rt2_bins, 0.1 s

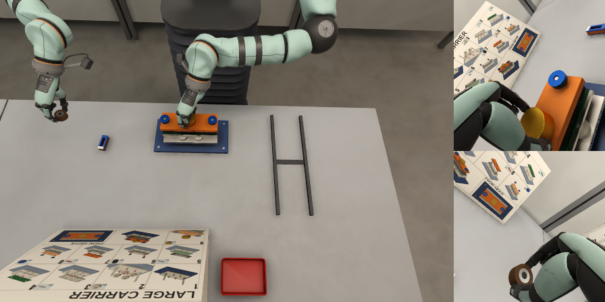R 449 -396 168, 12 -11 -99, 94 -31 15, 14, tips 13 20 104, 12 57 105, 6 38 53. L 428 -57 117, 0 0 -100, -90 43 0, 24, tips 13 -13 104, 13 -62 105, 5 -37 53. Base. Camera 814 41 792, -39 2 -92, -1 100 3

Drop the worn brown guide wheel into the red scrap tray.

0 128 128 128 128 128 128 255 128 128 128 128 128 128 128 128 128 128 128 128 128 128 128 168 128 131 128 127 125 128 128 128 128 128 128 128
